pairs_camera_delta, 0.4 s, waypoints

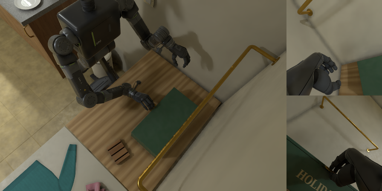R 59 72 1275, 65 74 16, 41 -17 -89, 4, tips 15 35 124, 21 53 126, 4 53 125, -12 50 122, -28 49 109. L 224 -185 1155, 19 60 77, -91 -19 37, 30, tips 15 -24 124, 21 -69 126, 4 -69 125, -13 -70 122, -27 -71 110. Base. Camera 2052, 7 -41 -91

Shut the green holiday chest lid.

R: position x=+0 y=+0 z=-1 rotation rx=+0.6 ry=-0.7 rz=+0.4 grip=-4 thumb thumb_x=-1 thumb_y=+13 thumb_z=-4 index index_x=-1 index_y=-6 index_z=-2 middle middle_x=+0 middle_y=-4 middle_z=-2 ring ring_x=-1 ring_y=-2 ring_z=-1 little little_x=+0 little_y=+0 little_z=+0 | L: position x=+0 y=+0 z=+0 rotation rx=+0.0 ry=-0.1 rz=+0.0 grip=+1 thumb thumb_x=+0 thumb_y=+0 thumb_z=+0 index index_x=+0 index_y=+0 index_z=+0 middle middle_x=+0 middle_y=+0 middle_z=+0 ring ring_x=+0 ring_y=+0 ring_z=+0 little little_x=+0 little_y=+0 little_z=+0 | base forward=+0 left=+0 turn_left=+0.0
